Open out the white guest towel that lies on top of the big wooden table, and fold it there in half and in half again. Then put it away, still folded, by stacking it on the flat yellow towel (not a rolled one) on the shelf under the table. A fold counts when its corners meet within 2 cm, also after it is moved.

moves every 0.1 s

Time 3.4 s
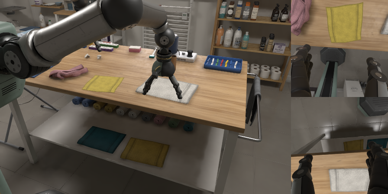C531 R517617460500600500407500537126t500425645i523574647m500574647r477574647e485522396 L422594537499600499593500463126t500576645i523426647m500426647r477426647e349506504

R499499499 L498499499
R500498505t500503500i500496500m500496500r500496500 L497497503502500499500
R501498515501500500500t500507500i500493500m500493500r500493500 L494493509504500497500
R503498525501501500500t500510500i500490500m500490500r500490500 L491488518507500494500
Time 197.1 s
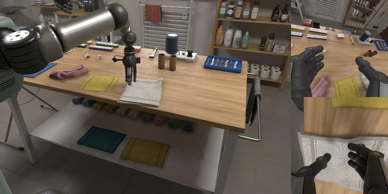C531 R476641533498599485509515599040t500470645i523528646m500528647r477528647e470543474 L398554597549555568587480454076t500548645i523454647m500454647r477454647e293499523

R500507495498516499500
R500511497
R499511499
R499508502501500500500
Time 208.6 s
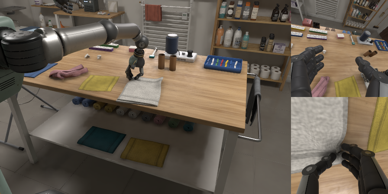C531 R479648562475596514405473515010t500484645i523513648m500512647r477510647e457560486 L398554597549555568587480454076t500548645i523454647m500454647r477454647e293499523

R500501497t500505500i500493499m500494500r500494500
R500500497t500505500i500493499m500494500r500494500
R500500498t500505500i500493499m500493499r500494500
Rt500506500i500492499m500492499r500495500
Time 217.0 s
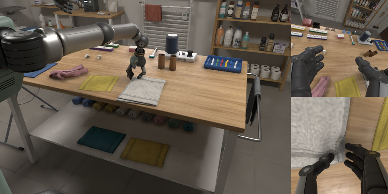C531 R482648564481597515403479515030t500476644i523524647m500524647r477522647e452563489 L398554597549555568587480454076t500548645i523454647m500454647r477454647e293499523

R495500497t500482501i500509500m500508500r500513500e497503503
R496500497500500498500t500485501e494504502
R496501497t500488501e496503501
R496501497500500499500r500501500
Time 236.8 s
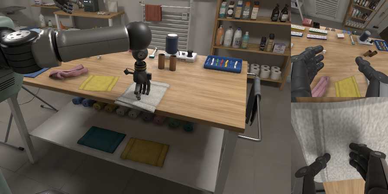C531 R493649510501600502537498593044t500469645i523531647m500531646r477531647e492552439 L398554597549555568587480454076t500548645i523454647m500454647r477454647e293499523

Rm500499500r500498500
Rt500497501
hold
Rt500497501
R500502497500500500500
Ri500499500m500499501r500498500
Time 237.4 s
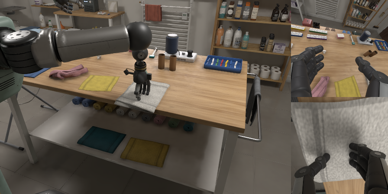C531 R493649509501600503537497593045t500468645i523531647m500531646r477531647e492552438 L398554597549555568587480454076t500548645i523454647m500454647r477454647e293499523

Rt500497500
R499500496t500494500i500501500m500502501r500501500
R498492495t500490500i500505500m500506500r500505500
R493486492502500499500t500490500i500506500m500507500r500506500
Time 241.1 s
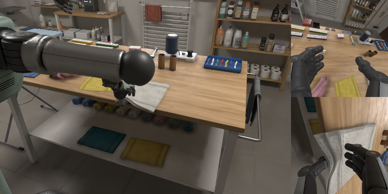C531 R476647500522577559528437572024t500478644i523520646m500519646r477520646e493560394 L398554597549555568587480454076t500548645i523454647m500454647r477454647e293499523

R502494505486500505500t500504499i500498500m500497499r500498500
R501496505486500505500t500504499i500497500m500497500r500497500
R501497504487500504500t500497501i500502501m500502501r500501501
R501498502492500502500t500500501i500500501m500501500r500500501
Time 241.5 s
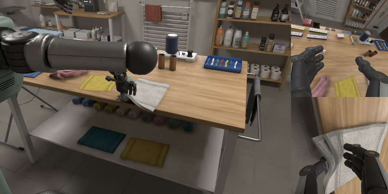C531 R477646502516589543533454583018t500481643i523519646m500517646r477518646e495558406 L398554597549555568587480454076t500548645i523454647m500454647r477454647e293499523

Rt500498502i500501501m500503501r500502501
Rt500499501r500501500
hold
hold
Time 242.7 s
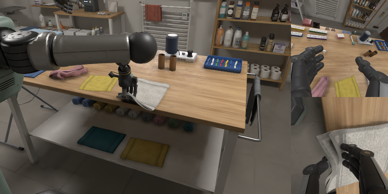C531 R478646502507598520535479591008t500485645i523510647m500511647r477512647e495555421 L398554597549555568587480454076t500548645i523454647m500454647r477454647e293499523

R500499502491500503500t500505500i500494500m500494500r500495500
R499499501493500503500t500506500i500494500m500493499r500495500
R499499501494500502500t500507499i500493499m500492498r500494499
Rt500502499i500494499m500496498r500494499
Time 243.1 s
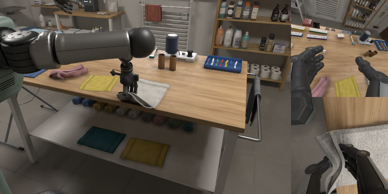C531 R478646503503600508536491593005t500487646i523505648m500510648r477508647e494554430 L398554597549555568587480454076t500548645i523454647m500454647r477454647e293499523

Rr500493499
hold
Rt500505498i500498499r500498499
R499499499t500509497i500496498m500494498r500498498
Rt500512495i500495497m500492497r500496497
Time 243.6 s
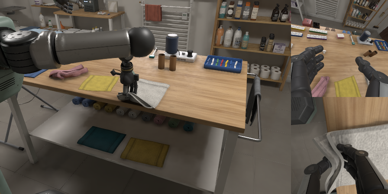C531 R478646503503600508536492593006t500485646i523502647m500510648r477506647e494554430 L398554597549555568587480454076t500548645i523454647m500454647r477454647e293499523

Rt500513495i500494497
Rr500495498
hold
hold
R500499500495500502500
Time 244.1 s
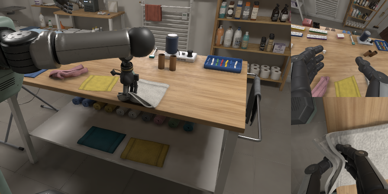C531 R478646503503600508536492593005t500487646i523501646m500510648r477506647e494554430 L398554597549555568587480454076t500548645i523454647m500454647r477454647e293499523

R500498501488500504500e492489532
R500497503485500506500e488486541
R501496504485500506500e485487542
R500497503485500505500e482488543
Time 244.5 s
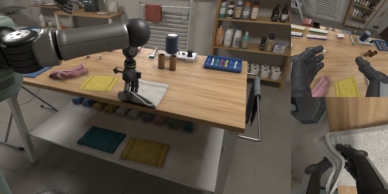C531 R478646504495599488536514592005t500487646i523500646m500509648r477505647e490549444 L398554597548555568587480454076t500548645i523454647m500454647r477454647e293499523

R500496502484500505500e477490547
R500496501484500506500e472494550
R500497502485500506500i500497499e466495552
R501498503485500505500
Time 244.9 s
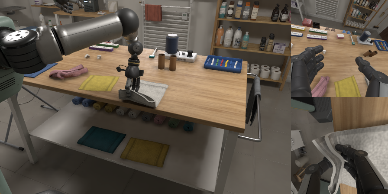C531 R478645504486592465533538586005t500487646i523499646m500509648r477505647e478545464 L398554597549555568587480454076t500548645i523454647m500454647r477454647e293499523

R501497504486501505500
R501495508
R503494512501500499500
R504495510504499498500
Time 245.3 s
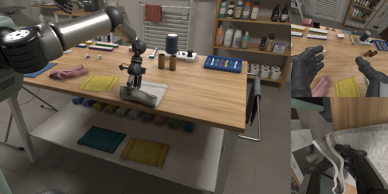C531 R480643509482587455532549581005t500487646i523499645m500509648r477505647e465546479 L398554597549555568587480454076t500548645i523454647m500454647r477454647e293499523

R504496509504500498500
R502498506
R500499502
hold
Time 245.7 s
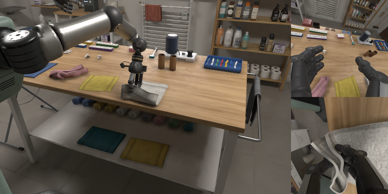C531 R481643512483589458533546583005t500487646i523499646m500509648r477505647e464546480 L398554597549555568587480454076t500548645i523454647m500454647r477454647e293499523

hold
hold
R499499497501500500500
hold
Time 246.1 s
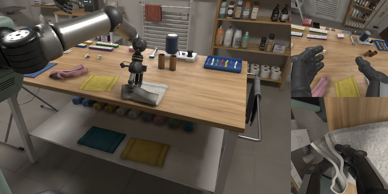C531 R481642512484589458533545583005t500487646i523499646m500509648r477505647e464546480 L398554597549555568587480454076t500548645i523454647m500454647r477454647e293499523

hold
hold
hold
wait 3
R501499506502502499500
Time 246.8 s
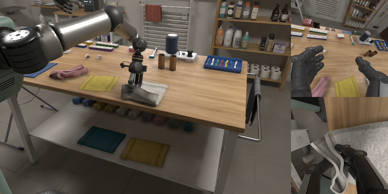C531 R481642512483589458533545583005t500487646i523499646m500509648r477505647e465546479 L398554597549555568587480454076t500548645i523454647m500454647r477454647e293499523

R504498513504503498500e493501506
R506498516505504498500
R506497516506504497500
R506498517506504497500
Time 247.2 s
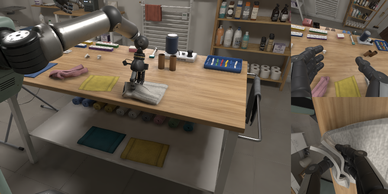C531 R484642519484593465539538584005t500487646i523499646m500510648r477505647e463546481 L398554597549555568587480454076t500548645i523454647m500454647r477454647e293499523

R506498517506504497500
R506499517505502497500
R506499516505502498500
R505499515505502498500
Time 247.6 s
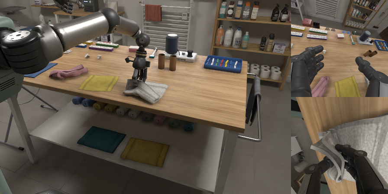C531 R487642527486595474544530585005t500487646i523499646m500510648r477505647e460549483 L398554597549555568587480454076t500548645i523454647m500454647r477454647e293499523

R504498513504502498500
R501498506502501498500
R499499500501500499500
hold
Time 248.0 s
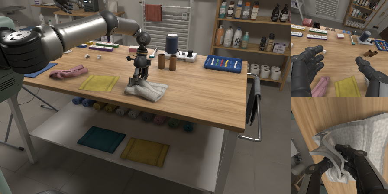C531 R489642532488597477546526585005t500487646i523499646m500510648r477505647e458551485 L398554597549555568587480454076t500548645i523454647m500454647r477454647e293499523

hold
hold
hold
hold
R498499496
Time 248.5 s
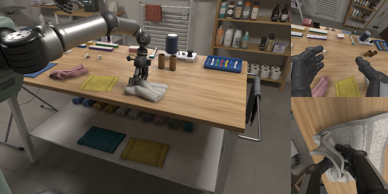C531 R489642532488597477546526585005t500487646i523499646m500510648r477505647e459551485 L398554597549555568587480454076t500548645i523454647m500454647r477454647e293499523

hold
hold
hold
hold
R501500505501496497500
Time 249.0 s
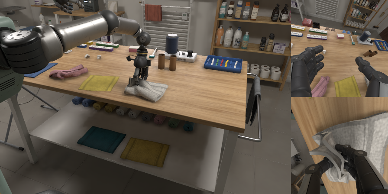C531 R489642532489597477545525586005t500487646i523499646m500510648r477505647e459551484 L398554597549555568587480454076t500548645i523454647m500454647r477454647e293499523

R503500512502491494500e484510512
R502500514502490493500e480516514
R503501513502490493500e479520513
R503501513502490493500
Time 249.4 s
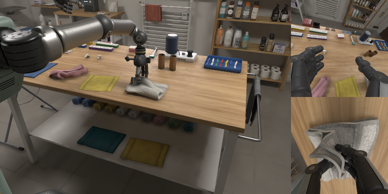C531 R491643539501598479534519592005t500488646i523499646m500510648r477505647e452556489 L398554597549555568587480454076t500548645i523454647m500454647r477454647e293499523

R503500511502491494500
R501499505
R499499499501498499500
hold
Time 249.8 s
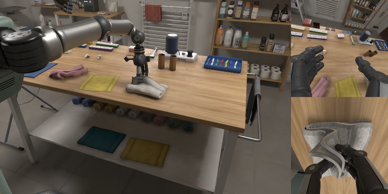C531 R492643542507598481528516595004t500488646i523499646m500510648r477505647e450557490 L398554597549555568587480454076t500548645i523454647m500454647r477454647e293499523

hold
hold
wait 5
R501500502501494499500
R503500507502487498500e495506504
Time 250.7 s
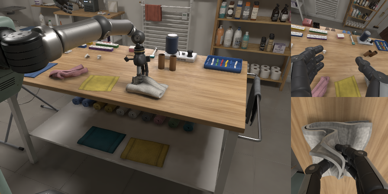C531 R493643542508598482525515596004t500488646i523499646m500510648r477505647e450557490 L398554597549555568587480454076t500548645i523454647m500454647r477454647e293499523

R503500509502485498500
R503500508502487499500
R501499504502492500500
R500499499501497500500
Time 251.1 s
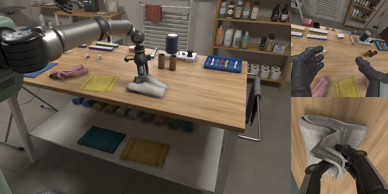C531 R495643547512598487507512599004t500488645i523499646m500510648r477505647e449557491 L398554597549555568587480454076t500548645i523454647m500454647r477454647e293499523

R499499497
hold
hold
hold
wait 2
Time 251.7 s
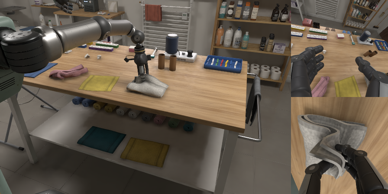C531 R495643547512598487507512599004t500488645i523499646m500510648r477505647e449558491 L398554597549555568587480454076t500548645i523454647m500454647r477454647e293499523

R499500499502500501500
R500500501503501502500
R500501501504502503500
R500502502504501503500
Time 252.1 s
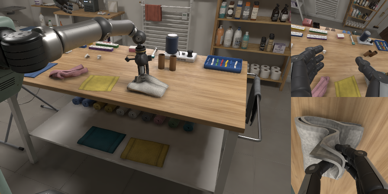C531 R495644549508599491508508599004t500488645i523499646m500510648r477505647e450558490 L398554597549555568587480454076t500548645i523454647m500454647r477454647e293499523

R500503501504501503500
R499504500503502503500
R499502498502501503500
hold
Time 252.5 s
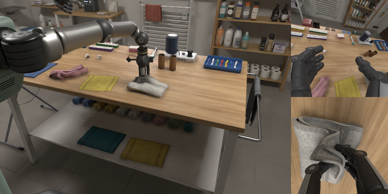C531 R496646550504600494509505599004t500488645i523499646m500510648r477505647e451560489 L398554597549555568587480454076t500548645i523454647m500454647r477454647e293499523

hold
hold
R498496497500500498500e501496499
R498492498501500497500e505490496
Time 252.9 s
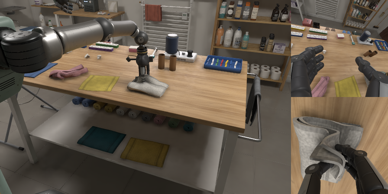C531 R496645550506600494509505599004t500488645i523499646m500510648r477505647e452559489 L398554597549555568587480454076t500548645i523454647m500454647r477454647e293499523

R499490500e503490498
R500492501502500499500
R499497502
R500500502502500500500
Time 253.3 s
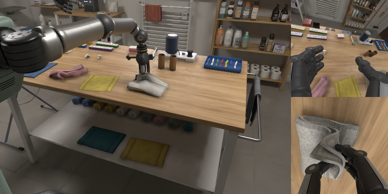C531 R496643551507600497509503600004t500488645i523499646m500510648r477505647e454555488 L398554597549555568587480454076t500548645i523454647m500454647r477454647e293499523

R499504501502500501500
R499506499501500502500
hold
R498500497
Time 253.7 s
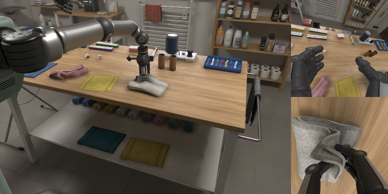C531 R496645552505600498509502600004t500488645i523499646m500510648r477505647e453558489 L398554597549555568587480454076t500548645i523454647m500454647r477454647e293499523

R498498497501500500500
hold
hold
hold
hold
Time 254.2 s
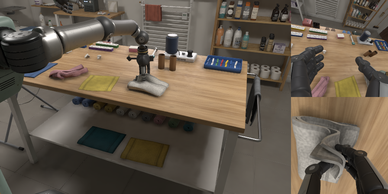C531 R496645552505600498509501600004t500488645i523499646m500510648r477505647e453557488 L398554597549555568587480454076t500548645i523454647m500454647r477454647e293499523

R498500499501501500500t500507497i500502500m500494497r500498499
R499500500503501500500t500494499i500516502m500507499r500511500
R499500501503501501500t500479500i500531502m500521499r500522501
R500500500503501501500t500476500i500533501m500517499r500526500
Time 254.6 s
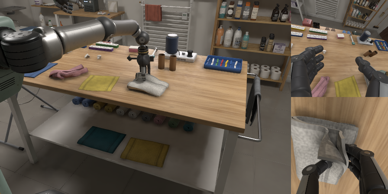C531 R497645554504600501511498599025t500479645i523518648m500521647r477518647e454558488 L398554597549555568587480454076t500548645i523454647m500454647r477454647e293499523

R499501500503501500500t500478500m500517499r500520500
R499499500503502500500i500513499m500511499r500513499
R498499500503502500500t500494499
R499498500503501500500
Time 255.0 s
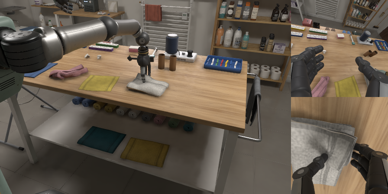C531 R497646555504600506513494599054t500463645i523536647m500535647r477535647e457557486 L398554597549555568587480454076t500548645i523454647m500454647r477454647e293499523

R499498500503501500500t500499500
R500498500503502500500
R500498500503502500500
R499498500503501501500
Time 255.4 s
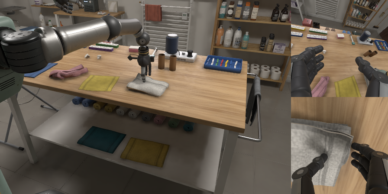C531 R497645556504599510515490598056t500462645i523536647m500536646r477536647e461556483 L398554597549555568587480454076t500548645i523454647m500454647r477454647e293499523

R499498500503501501500
R499498501503501500500
R500498500503502500500
R499498501503501500500
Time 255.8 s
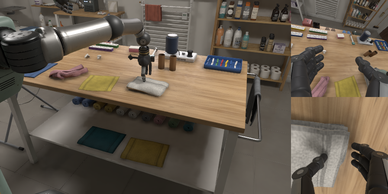C531 R498645558503599514517485597056t500462645i523536647m500536646r477536647e464555481 L398554597549555568587480454076t500548645i523454647m500454647r477454647e293499523

R499498501503501500500
R499498501503501500500
R499498499502501500500
hold
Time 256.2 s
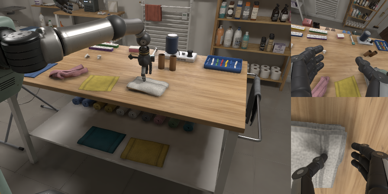C531 R498644559503598518519482597056t500462645i523536647m500536646r477536647e467554478 L398554597549555568587480454076t500548645i523454647m500454647r477454647e293499523

hold
hold
R499489497500498500500t500497500i500503500m500504500r500504500
R500481494499494500500t500493500i500507500m500507500r500507500
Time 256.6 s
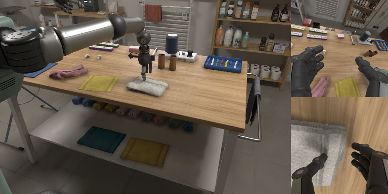C531 R498641558503598518516482597058t500461645i523537647m500537646r477537647e467553478 L398554597549555568587480454076t500548645i523454647m500454647r477454647e293499523

R502483488498479499500t500490500i500510500m500510500r500510500
R504492482496464498500t500488500i500511500m500511500r500511500
R505496479495457497500i500509500m500509500r500509500
R504497479495455497500e496500503
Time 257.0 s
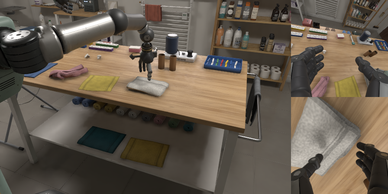C531 R500638551499599512463488592081t500450645i523549647m500549647r477549647e469548475 L398554597549555568587480454076t500548645i523454647m500454647r477454647e293499523

R505497478495454498500e494503505
R504499479494455498500e493500507
R503499482495460497500e494501506
R502501485496468498500
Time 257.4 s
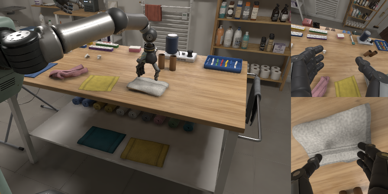C531 R503638543497600503415496552084t500449645i523550647m500550647r477550647e469547476 L398554597549555568587480454076t500548645i523454647m500454647r477454647e293499523

R501509489498482499500
R499514495499494500500
R499510497
hold
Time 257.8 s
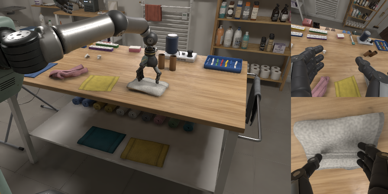C531 R503643542497600501410497543084t500449645i523550647m500550647r477550647e469549476 L398554597549555568587480454076t500548645i523454647m500454647r477454647e293499523

hold
hold
hold
hold
R499500498
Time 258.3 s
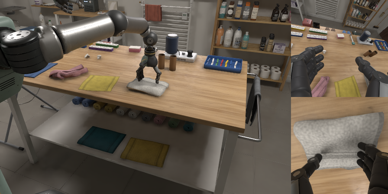C531 R503642542497600501410497543084t500449645i523550647m500550647r477550647e469549476 L398554597549555568587480454076t500548645i523454647m500454647r477454647e293499523

R499503498
R498504498
R498504498
R498504498
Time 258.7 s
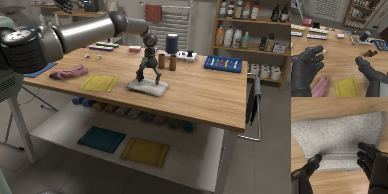C531 R503644542497600501410497543084t500449645i523550647m500550647r477550647e469551476 L398554597549555568587480454076t500548645i523454647m500454647r477454647e293499523

R499504498
R498504498
R498504498
R498503498
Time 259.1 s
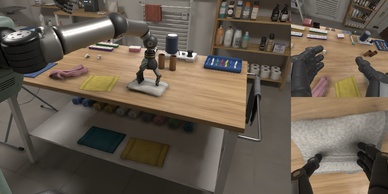C531 R503647542497600501410497543084t500448645i523550647m500550647r477550647e468552477 L398554597549555568587480454076t500548645i523454647m500454647r477454647e293499523

R498503499
R498504498t500499500
R498499498
hold
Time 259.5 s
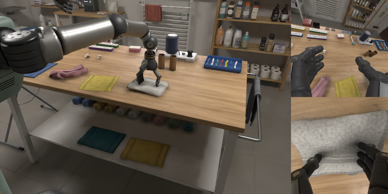C531 R503647542497600501410497544084t500448645i523550647m500550647r477550647e468552477 L398554597549555568587480454076t500548645i523454647m500454647r477454647e293499523

hold
hold
Ri500500499
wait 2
R498500496500495500500
